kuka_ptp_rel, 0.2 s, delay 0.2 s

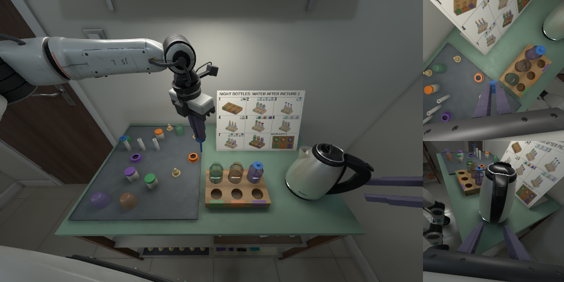R joints 80 81 -98 72 -36 69 -94, 470 -437 129, 28 67 -68, 92 -38 0, 55. L joints 108 35 -100 98 -81 80 32, 505 133 228, 15 -8 -99, -49 -87 0, 12. Torso joints 384. Base. Head 12 44. Camera 150 17 557, 70 15 -69, 21 -98 0

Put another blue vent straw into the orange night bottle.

R: PTP_REL {A1 0.00, A2 0.02, A3 0.00, A4 0.08, A5 -0.04, A6 -0.05, A7 0.04}
L: PTP_REL {A1 -0.25, A2 -6.72, A3 0.67, A4 -2.42, A5 0.17, A6 -0.09, A7 3.62}
L: GRIP(9.3)
